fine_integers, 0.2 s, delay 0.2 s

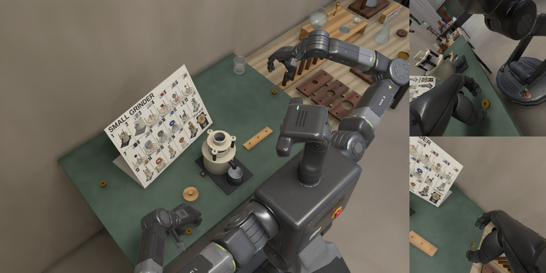R 407 -319 1092, 0 0 -100, 100 8 0, 60, tips 15 9 125, 24 84 126, 6 84 126, -10 41 66, -21 39 60. L 239 276 846, 1 0 -100, 2 100 0, 38, tips 15 -20 124, 23 -73 125, 6 -73 125, -10 -40 66, -22 -40 60. Base. Camera -160 529 2078, 44 -37 -82, -65 -76 -1
40747,-31874,109179,21273,23086,15,6021,1502,878,12482,2361,8398,12570,617,8399,12572,-969,4053,6625,-2109,3876,5977,23889,27622,84567,252,31346,-49,3774,1523,-2026,12418,2334,-7301,12506,630,-7300,12507,-980,-4009,6604,-2150,-3955,5960,0,0,0

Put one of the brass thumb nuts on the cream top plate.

40736,-31870,109195,21272,23083,18,6087,1507,887,12484,2359,8417,12570,613,8412,12572,-973,4062,6551,-2085,3869,5981,23979,27816,82392,389,31405,40,3793,1535,-2007,12418,2350,-7245,12519,628,-7285,12515,-981,-4011,6613,-2115,-3976,5974,8,13,1
